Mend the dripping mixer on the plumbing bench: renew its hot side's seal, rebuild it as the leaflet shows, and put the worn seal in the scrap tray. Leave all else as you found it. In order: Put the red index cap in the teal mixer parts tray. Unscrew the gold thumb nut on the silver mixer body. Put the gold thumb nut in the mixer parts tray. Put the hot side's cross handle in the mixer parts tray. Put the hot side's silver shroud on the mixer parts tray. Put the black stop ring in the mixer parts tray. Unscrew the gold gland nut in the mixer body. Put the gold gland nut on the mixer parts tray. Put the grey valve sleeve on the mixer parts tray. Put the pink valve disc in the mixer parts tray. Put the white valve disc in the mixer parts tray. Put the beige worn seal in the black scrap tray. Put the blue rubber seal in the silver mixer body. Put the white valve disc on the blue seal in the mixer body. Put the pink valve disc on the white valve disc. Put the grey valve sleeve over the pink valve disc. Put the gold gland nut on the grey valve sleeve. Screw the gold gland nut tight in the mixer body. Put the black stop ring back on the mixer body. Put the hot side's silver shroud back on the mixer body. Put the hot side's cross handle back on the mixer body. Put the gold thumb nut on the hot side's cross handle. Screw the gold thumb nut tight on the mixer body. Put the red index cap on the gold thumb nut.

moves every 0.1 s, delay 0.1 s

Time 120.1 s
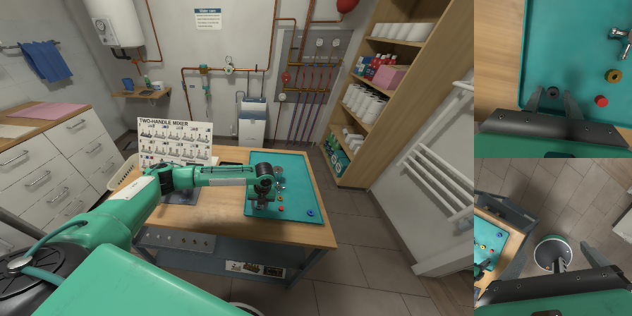C541 R629588279500600500558500418110e657559194 L523663351499600500600501492044e430607343

L499480499
L499472499e501487507
L496465500
L491461501
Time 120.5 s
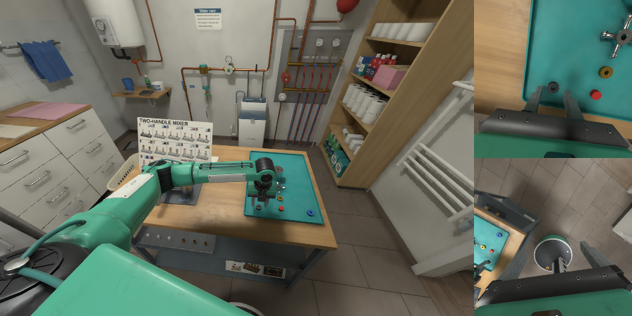C541 R629587279500600500558500418110e657559194 L523656351500600500600500492044e430604345

L481463503
L470468506
L459475508
L451480509500500500524
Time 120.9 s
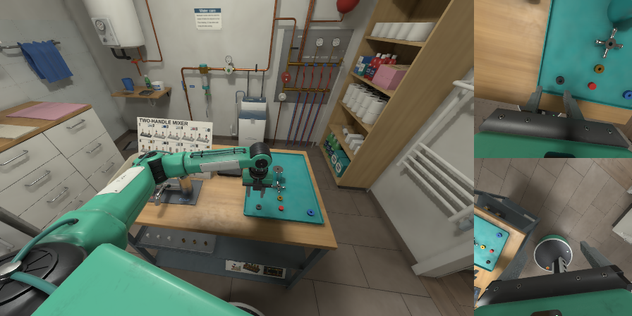C541 R629587279500600500558500418110e657559194 L515640352500600500600500492044e423597347

L448482510e452484491
L447482510
L448481510
L448481510
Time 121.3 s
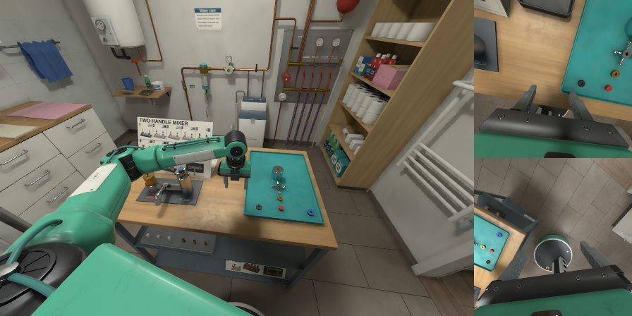C541 R629587279500600500558500418110e657559194 L494632357500600500600500492068e403590343

L448481510
L448481510
L448482510
L447484510e462481474
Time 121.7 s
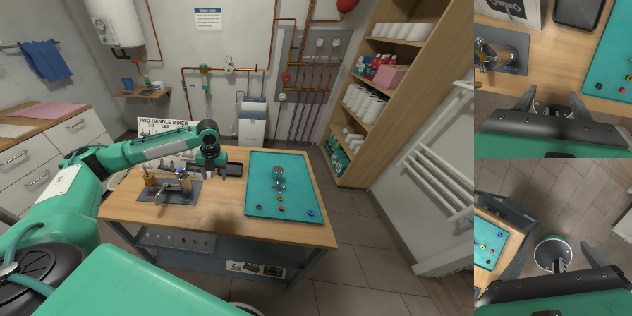C541 R629587279500600500558500418110e657559194 L472624361500600500600500492068e384584334

L446487510
L446489511
L445493511
L445496510
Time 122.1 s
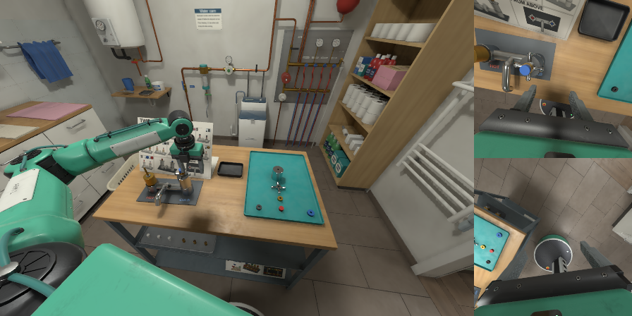C541 R629588279500600500558500418110e657559194 L450619366500600500600500492068e369577322

L445498510
L446499511
L446499511
L446498510
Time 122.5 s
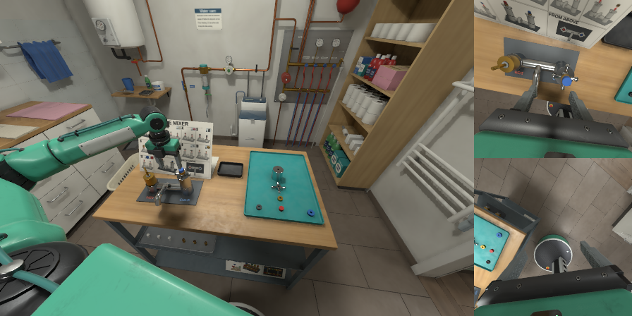C541 R629587279500600500558500418110e658559194 L426618371500600500600500492068e358571308

L447498510
L451499509
L459501507
L469505505
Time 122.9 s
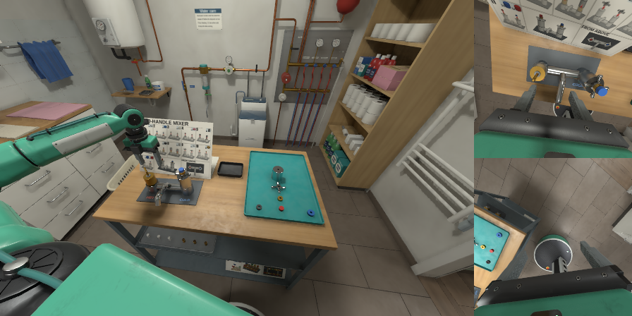C541 R629587279500600500558500418110e658559194 L404618375500600500600500492068e352566298

L481512503
L490518501
L496521499
L499520499
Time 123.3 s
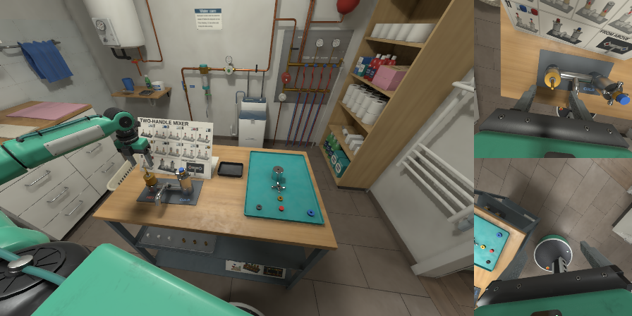C541 R629587279500600500558500418110e658559194 L395623377500600500600500492068e350564295

L501519499
L501520499
L500520499
L500520499
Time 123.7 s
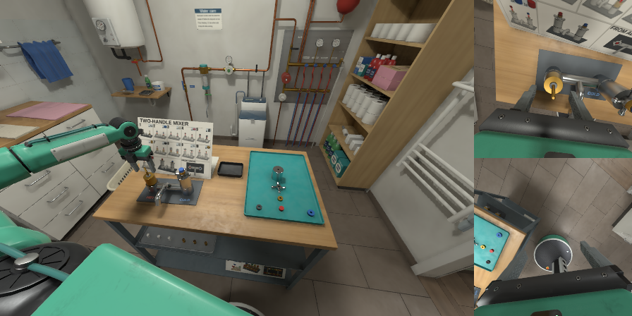C541 R629587279500600500558500418110e658559194 L394632377500600500600500492068e351565296

L500519499
L500517499
L499513498
L500508499
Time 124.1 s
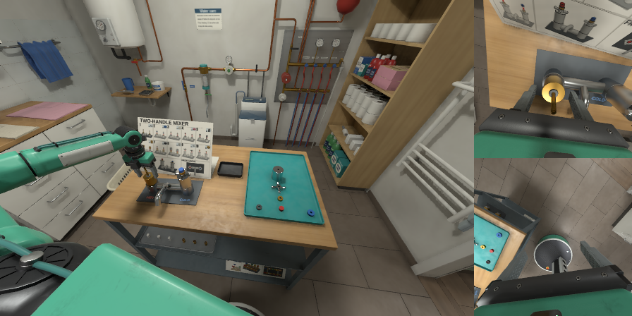C541 R629587279500600500558500418110e658559194 L394641377500600500600500492068e351567297

L500505499
L500503499
L500501499
hold
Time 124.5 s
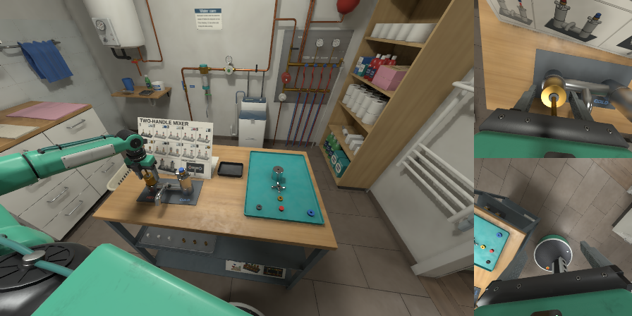C541 R629587279500600500558500418110e658559194 L394644377500600500600500492068e351567297

L500499499500500500494
hold
L500499499500500500494
hold
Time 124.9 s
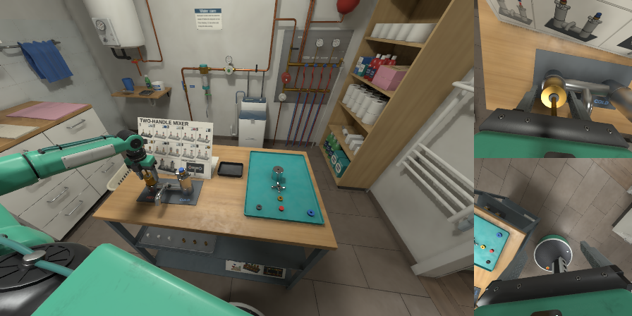C541 R629587279500600500558500418110e658559194 L394644377500600500600500492062e351567297

L500499499501500500494
hold
L500499499500500500494
hold
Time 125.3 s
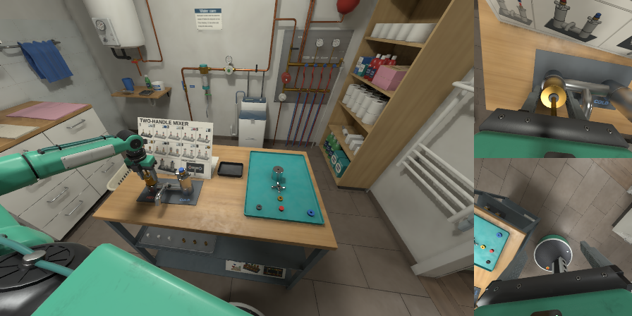C541 R629587279500600500558500418110e658559194 L394644377500600501600500492050e351567297

L499499499500500500494
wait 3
L499498499
L499497499
L499496499
L499495499
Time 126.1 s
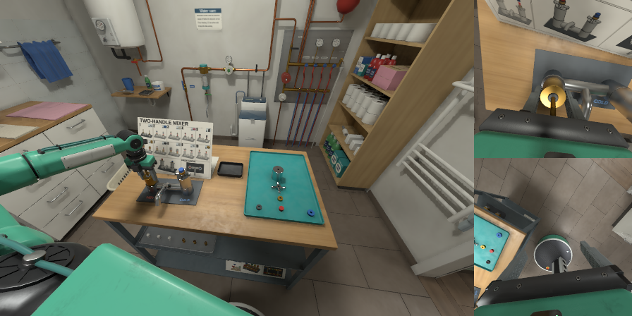C541 R629587279500600500558500418110e658559194 L394644377500600500600500492046e351567297

L499494499
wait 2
L499496499
L499497499500498500500
L499497499500491500500
L499497499500482500500
L499497499500472500500
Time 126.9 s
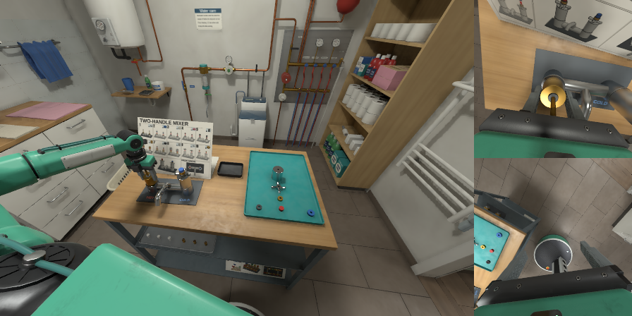C541 R629587279500600500558500418110e658559194 L394644377500600500600500496047e351567297

L499498500501463500500
L499498500501460500500
L499498500500459500504
L499498500500459500500
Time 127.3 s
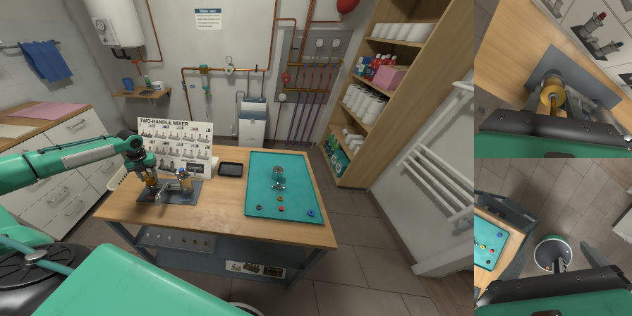C541 R629588279500600500558500418110e658559194 L395644377500600500591500542046e351567297

L499498500500459500500
L499498500500459500500
L499498499500460500500
L498498499500460500500
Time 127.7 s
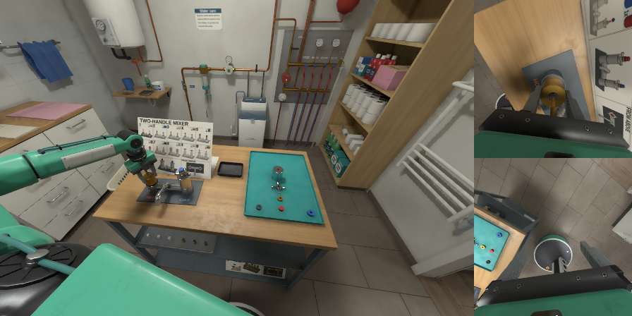C541 R629588279500600500558500418110e658559194 L395644377500600500551500586046e351568297

L498498499500460500500
L498498499500460500500
L498498499500459500500
L498498499500459500500
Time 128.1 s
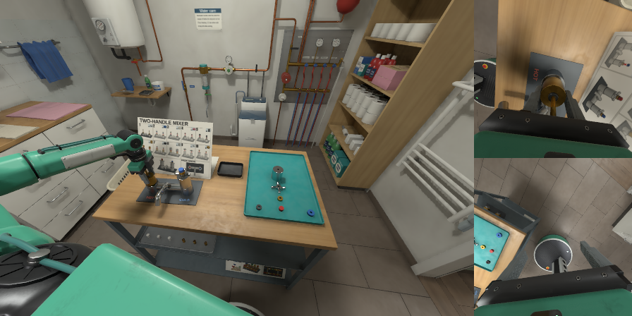C541 R629588279500600500558500418110e657559194 L395644377500600500495500600046e351568297

L498498499500461500500
L498498499500468500500
L498498499500477500500
L498498498500487500500
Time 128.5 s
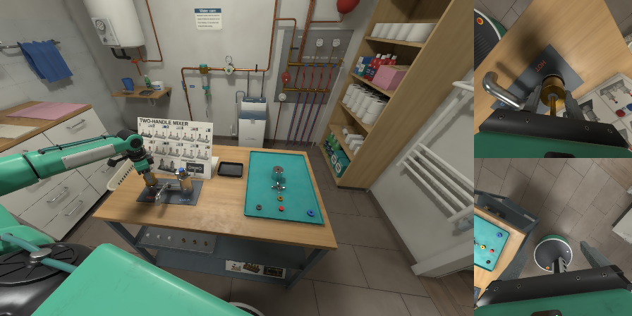C541 R629588279500600500558500418110e657559194 L395644377500600500444500583046e351568297

hold
hold
hold
L498498498500500500516
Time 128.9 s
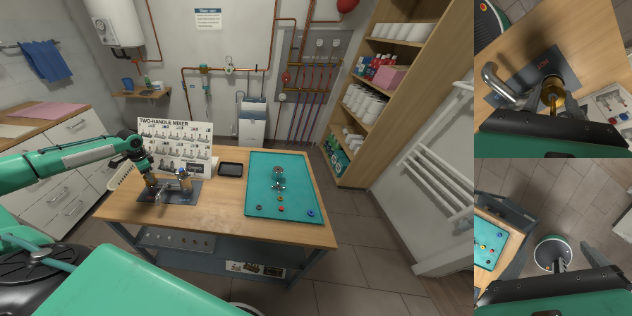C541 R629588279500600500558500418110e657559194 L395644377500600500435500576046e351568297

L498499497500502500500
L498499497500511500500
L500500499500523500500
L500500500500537500500
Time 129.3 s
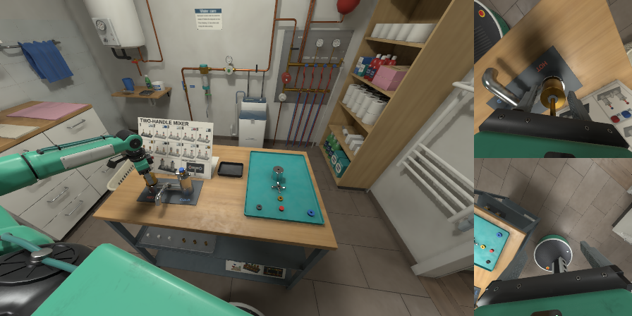C541 R629587279500600500558500418110e658559194 L394644377500600500444500583062e351568297

L500500500500548500500
L500499499500552500500
L500499498500553500500
L500499498500554500500
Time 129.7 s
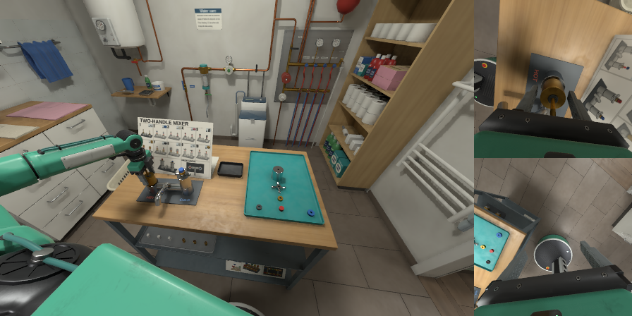C541 R629588279500600500558500418110e658559194 L394644377500600500510500599062e351568297

L500499499500554500500
L500499499500554500500
L500499499500554500500
L500499499500553500500
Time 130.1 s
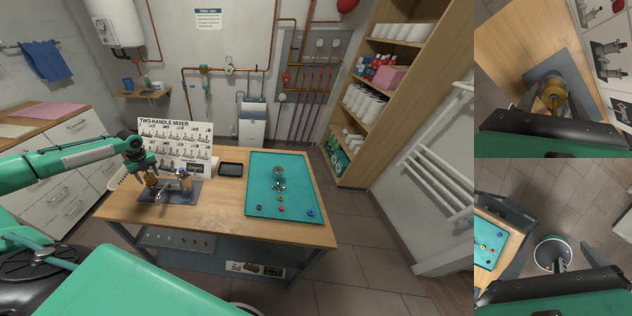C541 R629588279500600500558500418110e658559194 L394644377500600500579500562062e351568297

L500499499500553500500
L500499499500554500500
L500499499500554500500
L500499499500553500500
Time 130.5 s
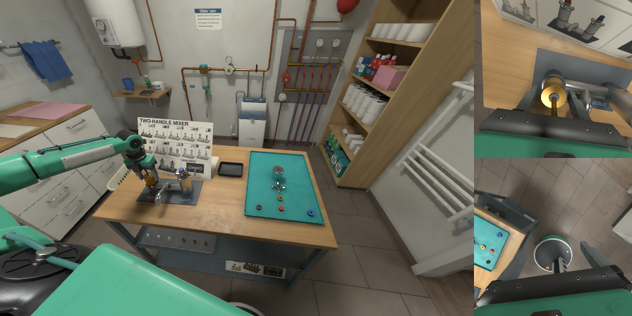C541 R629587279500600500558500418110e658559194 L394644377500600500599500487062e351568297

L500499499500553500500
L500499499500554500500
L500499500500554500500
L500499499501554500500
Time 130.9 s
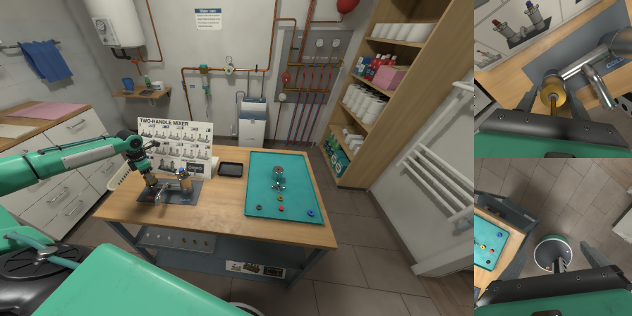C541 R629587279500600500558500418110e658559194 L394644377500600500560500420062e351568297

L500499499501554500500
L500499499500553500500
L500499499500553500500
L500499499500554500500
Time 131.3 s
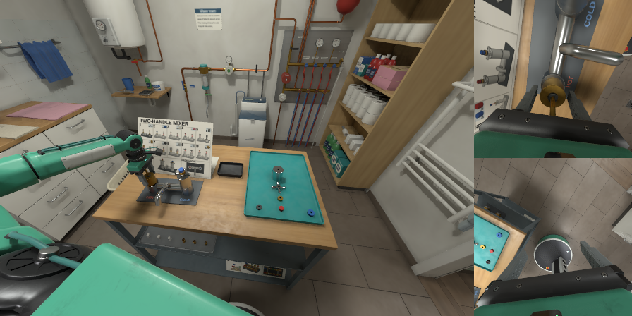C541 R629587279500600500558500418110e658559194 L394644377500600500485500401062e351568297

L500499499500554500500
L500499499500554500500
L500499499501553500500
L500499499501553500500
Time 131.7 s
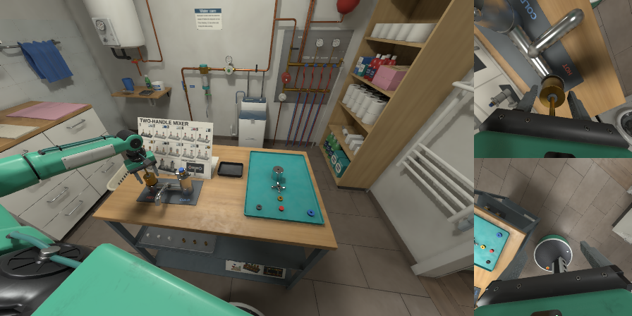C541 R629587279500600500558500418110e658559194 L394644377500600499418500442062e351569297

L500499499500552500500
L500499499500543500500
L500499499500531500500
L500499499500516500500
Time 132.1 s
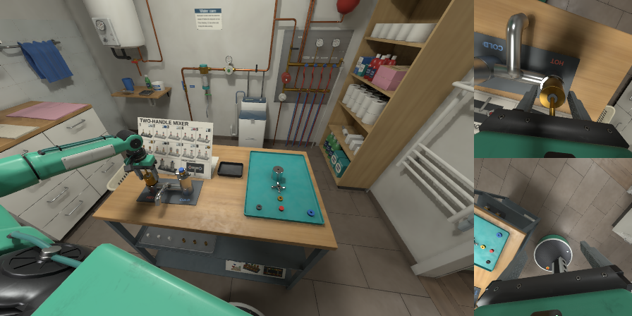C541 R629587279500600500558500418110e658559194 L394644377500600500400500507062e351569297

L500499499500505500500
hold
L500499499500500500493
hold
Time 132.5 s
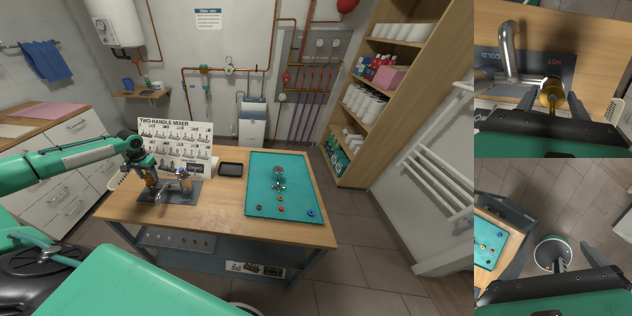C541 R629587279500600500558500418110e658559194 L394644377500600500401500516062e351569297

L500499499500500500493
hold
L500499499500500500493
hold
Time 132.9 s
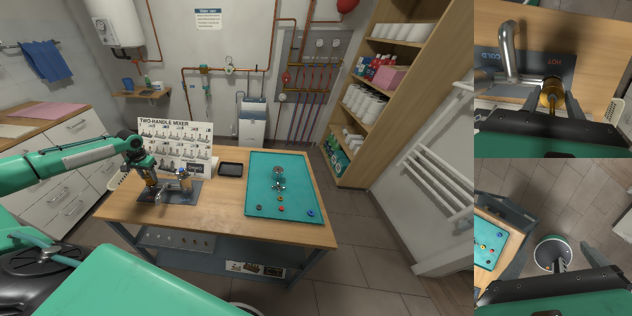C541 R629588279500600500558500418110e658559194 L395644377500600499401500516046e351569297

hold
L499498499
L498497499501498500493
L498497499501490500500
L498497499500480500500
L499497499500467500500
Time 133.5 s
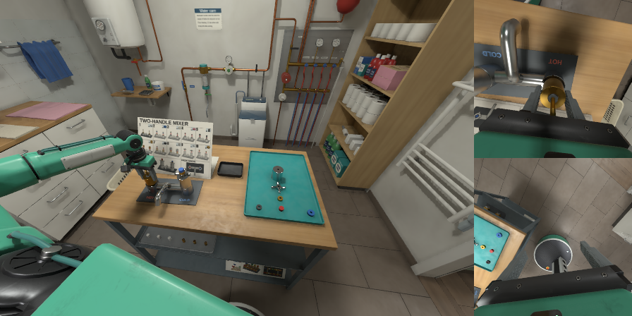C541 R629588279500600500558500418110e658559194 L394644377500600500401500511046e351568296

L499497499500458500500e501497502
Re500500502 L499497499500453500500
L498497499500452500500e500499501
L498497499500452500500
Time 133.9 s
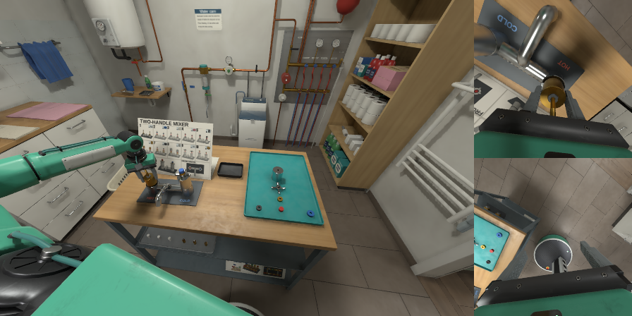C541 R629588279500600500558500418110e658559194 L395645377500600500410500456046e351569297

L498497499500452500500
L498497499500452500500
L498497499500453500500
L498497499500453500500
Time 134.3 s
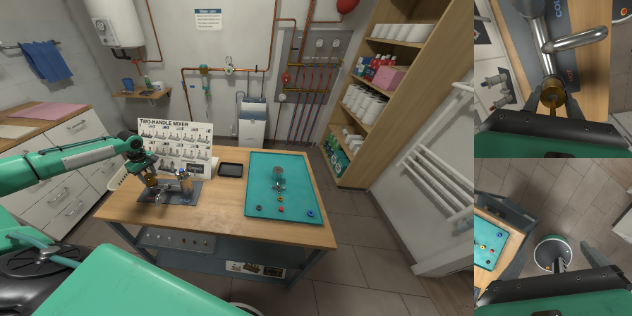C541 R629588279500600500558500418110e657559194 L395645377501600500460500408046e351568297

L498497498500452501500
L498497498500452501500
L498497498500452500500
L498497498500452500500
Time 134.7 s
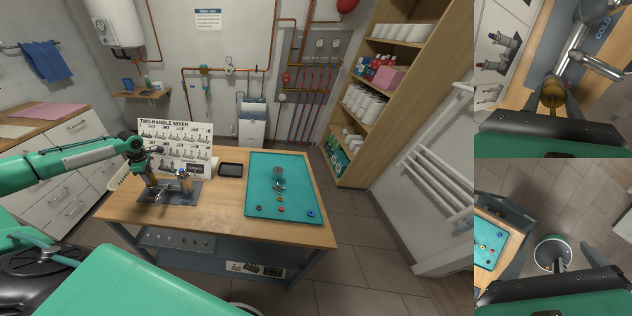C541 R629588279500600500558500418110e657559193 L395645377500600500527500404046e351569296

L498497498500452500500
L498497498500452500500
L498497498500452500500
L498497498500452500500
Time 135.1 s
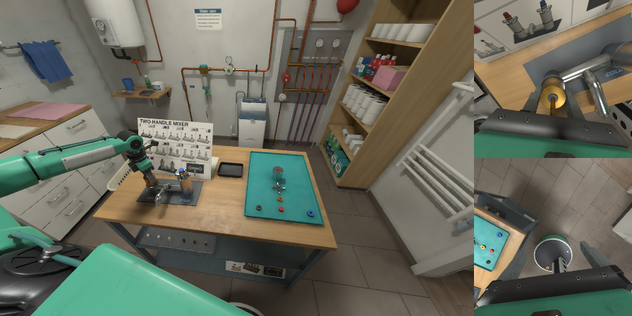C541 R629588279500600500558500418110e657559193 L394644377500600501583500444046e351569296

L498497498500452500500
L499497498500452500500
L499496498500452500500
L499496498500452500500
